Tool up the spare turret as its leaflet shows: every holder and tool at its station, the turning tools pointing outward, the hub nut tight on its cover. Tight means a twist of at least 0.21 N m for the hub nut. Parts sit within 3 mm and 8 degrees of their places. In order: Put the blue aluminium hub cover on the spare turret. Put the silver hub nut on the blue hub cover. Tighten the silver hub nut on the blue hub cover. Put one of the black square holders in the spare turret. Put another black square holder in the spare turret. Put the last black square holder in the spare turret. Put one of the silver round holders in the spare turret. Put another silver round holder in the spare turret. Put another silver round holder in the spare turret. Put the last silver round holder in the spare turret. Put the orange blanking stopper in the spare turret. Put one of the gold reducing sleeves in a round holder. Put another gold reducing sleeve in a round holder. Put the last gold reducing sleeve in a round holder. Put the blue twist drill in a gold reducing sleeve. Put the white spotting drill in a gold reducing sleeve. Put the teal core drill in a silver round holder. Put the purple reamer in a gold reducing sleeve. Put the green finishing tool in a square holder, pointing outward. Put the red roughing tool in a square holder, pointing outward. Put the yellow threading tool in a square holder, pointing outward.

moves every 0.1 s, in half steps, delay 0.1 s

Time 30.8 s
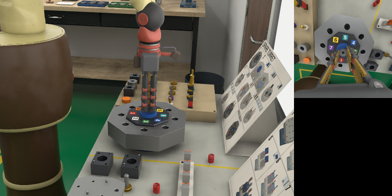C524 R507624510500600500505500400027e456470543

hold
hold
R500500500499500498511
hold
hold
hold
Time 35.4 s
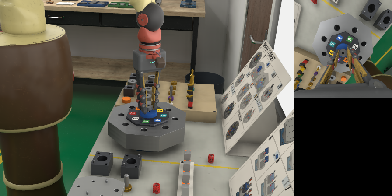C524 R508624510501600500405501468027e455470543

R497496502500620500500
R497496502500620500500
R497496502503620500500
R497498502503620500500
R497498502500620500500
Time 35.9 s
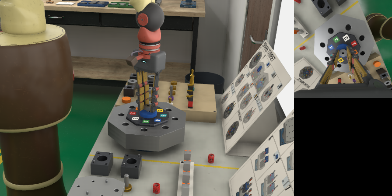C524 R507624510501600500428501570027e455470543

R498498504500620500500
R498498504503620500500
R500498503502620499500
R500498503502620499500
R500498503502620499500
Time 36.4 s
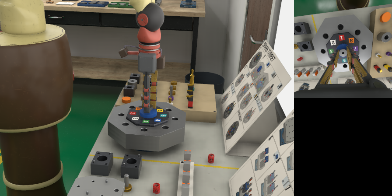C524 R507624510501600500531500595027e455470543

R500498503502620499500
R500498503502620499500
R500498503502620499500
R500498503502620499500
R501498502500620500500
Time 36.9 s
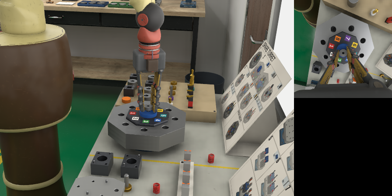C524 R507625510500600500599500514027e455470543

R501498502500620500500
R500498500502620499500
R500498500502620499500
R500498500500616500500
R500496500500596500500
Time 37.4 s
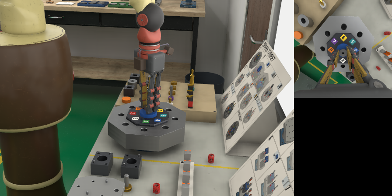C524 R507625510501600500557500418027e455470543

R498496501500570500500
R498496501500538500500
hold
hold
R498496501500500500511
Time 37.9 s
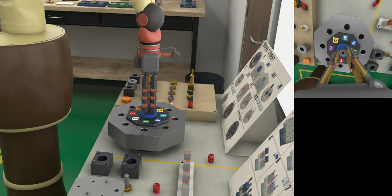C524 R507625510501600500506500400027e455470543

hold
hold
hold
hold
hold
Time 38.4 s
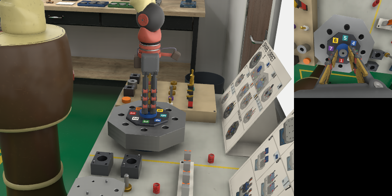C524 R508625510501600500506500400038e455470543

R496496501500496500500
R497496500500476500500
R498496501499450498500
R498498501499418498500
R497496502500392500500
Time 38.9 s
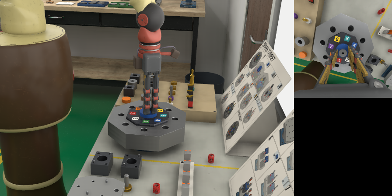C524 R508625510501600500532500405038e455470543

R497496502500382500500
R498496501500380500500
R497496502500380500500
R497496502500380500500
R497496502499380498500
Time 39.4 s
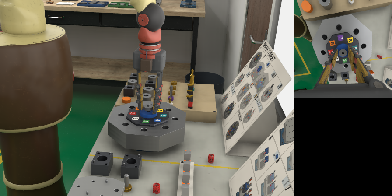C524 R508624510500600500600500496038e455470543

R498496501499380498500
R497496500500382500500
R497496500500382500500
R498496501500380500500
R497496502500380500500
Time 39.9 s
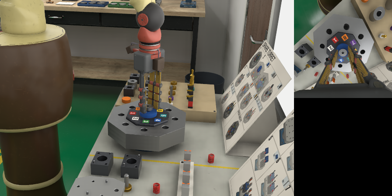C524 R508624510501600500558499582038e455470543

R497496502500380500500
R497496502499380498500
R498496501499380498500
R497496502500380500500
R498496501500380500500
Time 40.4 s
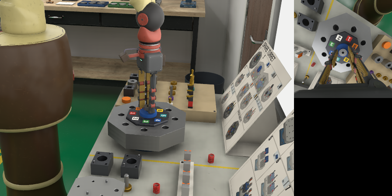C524 R508624510501600500452500588038e455470544

R498496501499380498500
R496496501499382498500
R496496501499382498500
R497496502500380500500
R498496501500384500500
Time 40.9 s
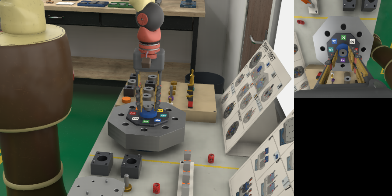C524 R507624510501600500400501496038e455470544

R498496501499404498500
R497496502499432498481
R497498502500464500500
R498498501500488500500
hold
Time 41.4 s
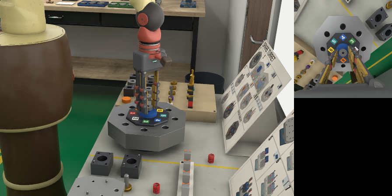C524 R507624510501600500423501436038e455470544

R498496501500504500500
R497496502500524500500
R497496502500552500500
R497496502500584500500
R497496502500606500500
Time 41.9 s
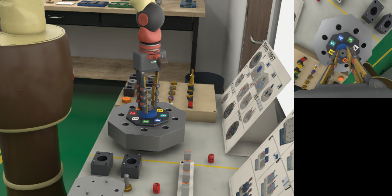C524 R508624510501600500409501459027e455470544

R497496502500616500500
R497496502500620500500
R497496502500620500500
R497496502501620502490
R498496504503620500500
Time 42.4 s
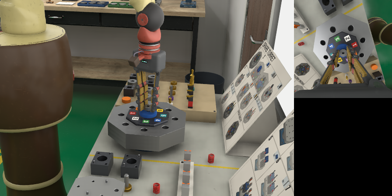C524 R507624510501600500421501561027e455470544

R498496504502620499500
R498496504500620500500
R500496503501620502500
R500496503502620499500
R500496503502620499500
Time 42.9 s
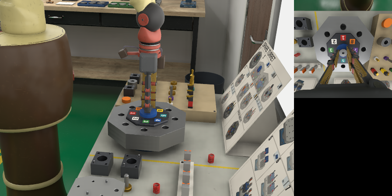C524 R507624510500600500531500595027e455470544

R500496503502620499500
R500496503502620499500
R500496503502620499500
R501496502500620500500
R501496502500620500500
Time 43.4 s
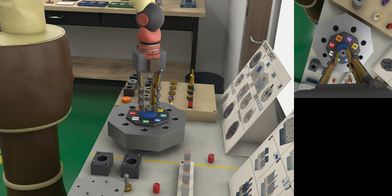C524 R507625510500600500597500525027e455470544

R500496500500620497500
R500496500500620500500
R500496500500620500500
R500496500500620500500
R498496501500616500500
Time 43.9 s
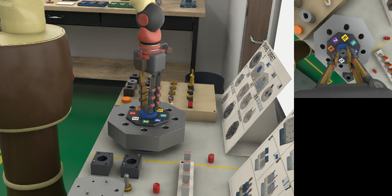C524 R507625510500600500565500424027e455470543

R498496501500596500500
R498496501500570500500
R498496501500538500500
hold
hold
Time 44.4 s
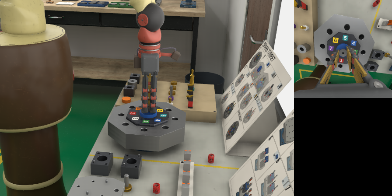C524 R507625510501600500506500400027e455470543

hold
R497496500500500500511
hold
hold
hold
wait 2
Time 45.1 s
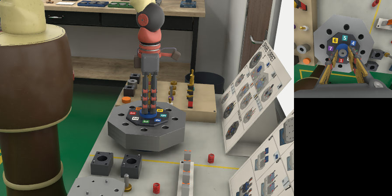C524 R508625510501600500506500400038e455470543

R498496504500486500500
R498496504500462500500
R497496502499432498500
R496498501499404498500
R497496500500388500500
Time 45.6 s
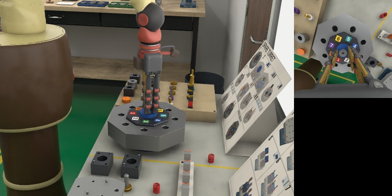C524 R507625510501600500541500409038e455470544

R498496501500382500500
R498496501500380500500
R497496502500380500500
R498496501499380498500
R497496502499380498500
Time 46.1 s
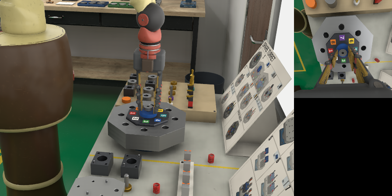C524 R508624510501600500600499496038e455470544

R497496502500380500500
R498496501500380500500
R498496501500380500500
R496496501500380500500
R497496500499380498500
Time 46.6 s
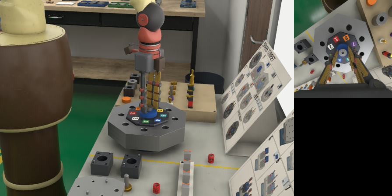C524 R508624510501600500548500588038e455470544

R498496501499382498500
R497496502500382500500
R497496502500380500500
R498496501499380498500
R498496501499380498500
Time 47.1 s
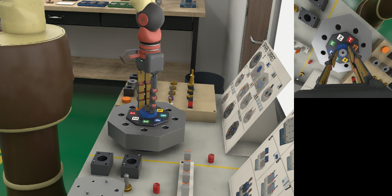C524 R507624510501600500443500582038e455470543

R497496502499380498500
R497496502500380500500
R498494501500380500500
R498496501499380498500
R498496501499394498500
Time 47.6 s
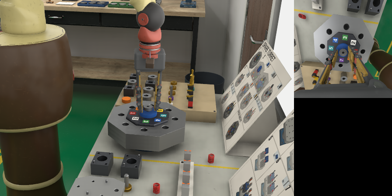C524 R508624510501600500401501484038e455470544

R497496502500418500500
R497496502500448500481
R496498501500478500500
hold
R498498501499500498500
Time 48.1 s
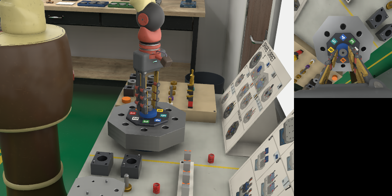C524 R507624510500600500423501436037e455470544

R498498501499512498500
R497496502500536500500
R497496502500568500500
R498496504500598500500
R498496504500614500500
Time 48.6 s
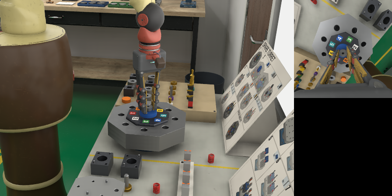C524 R507624510501600500405501467027e455470544

R498496504500620500500
R498496504502620499500
R498496504502620499500
R500496503502620499500
R500496503502622499490
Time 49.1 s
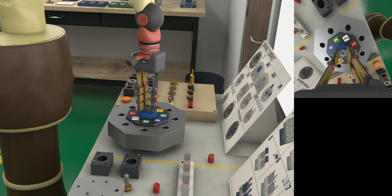C524 R507625510501600500428501570027e455470544

R500496503502622499500
R500496503502620499500
R501496502502620499500
R501496502502620499500
R501496502502620499500
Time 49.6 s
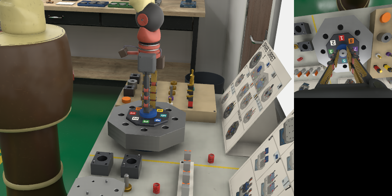C524 R507625510501600499531500595026e455470544

R501496502502620499500
R500496500502622499500
R500496500502622499500
R500496500502620499500
R500496500502620499500
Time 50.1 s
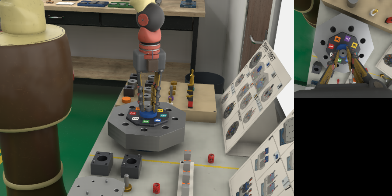C524 R507625510500600500599500514026e455471544

R499496498500620500500
R497496500500620500500
R497496500500620500500
R497496500500620500500
R497496500500606500500
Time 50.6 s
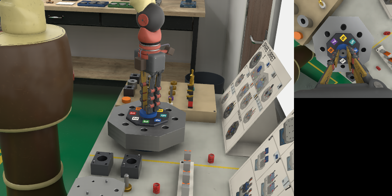C524 R508625510501600500556500417026e455471543

R496496501500582500500
R496496501500552500500
R496496501500524500500
hold
hold
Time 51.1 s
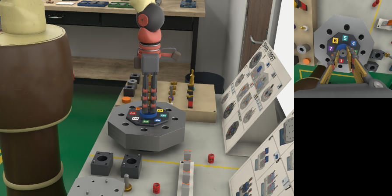C524 R508625510501600500506500400026e455471543

R497496502500500500511
hold
hold
hold
hold
hold
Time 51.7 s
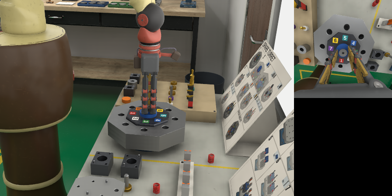C524 R507625510501600500506500400038e455471544

R498496501500494500500
R498496501500474500500
R497496500500450500500
R496496501500418500500
R497496502499394498500
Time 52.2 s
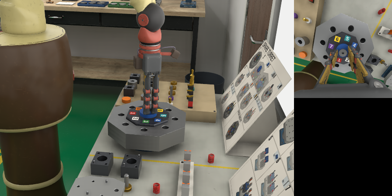C524 R508625510500600500532500405038e455471543

R497496502499382498500
R497496502500380500500
R498496501500380500500
R498496501500380500500
R498496501500380500500
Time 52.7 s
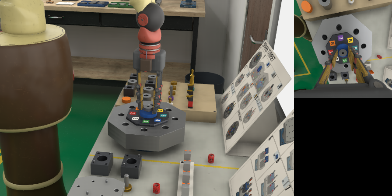C524 R508625510501600500599499485038e455470544

R497496502500380500500
R496496501499380498500
R496496501499382498500
R498496501500382500500
R498496501500380500500
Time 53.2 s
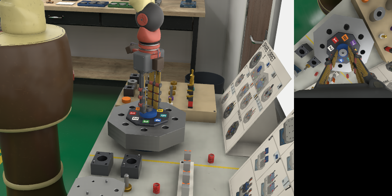C524 R507624510501600500558500582038e455470544

R498496501500380500500
R498496501500380500500
R498496501499380498500
R497496502499380498500
R497496502499380498500
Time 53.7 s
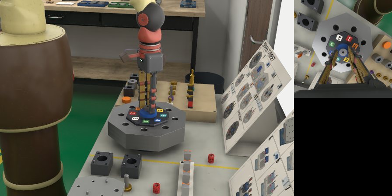C524 R508624510501600500452500588038e455471544

R497496502500380500500
R497496500500380500500
R498496501499380498500
R498496501499382498500
R497494502499386498500
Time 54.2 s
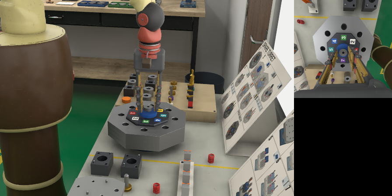C524 R508624510501600500400501496038e455470544

R497494502500404500500
R497496502500430500477
R498498501500464500500
R498498501500488500500
hold
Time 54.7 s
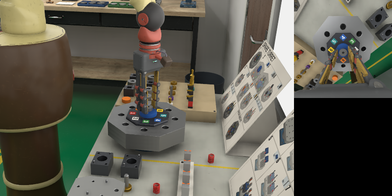C524 R508624510501600500423501436038e455470544

R497498502499504498500
R496498501499524498500
R498496501500550500500
R498496501500582500500
R498496501500604500500
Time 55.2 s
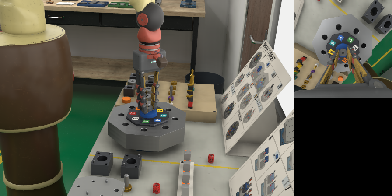C524 R507624510501600500409501458027e455471544

R498496501500614500500
R498496501500616500500
R498496501500616500500
R498496501500616500500
R498496501502616499500
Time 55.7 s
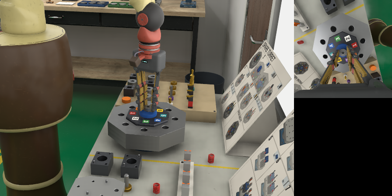C524 R507624510501600500419501558027e455470544

R498496501502616499500
R498496501500616500500
R498496501500618500500
R498496501502618499500
R498496501502616499500
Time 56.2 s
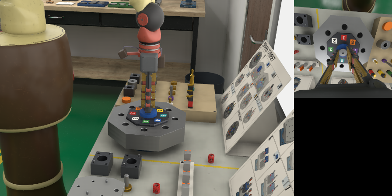C524 R507624510501600500513500599027e455470544

R498496501502616499500
R498498501502616499500
R498498501502616499500
R498498501502616499500
R498498501502616499500
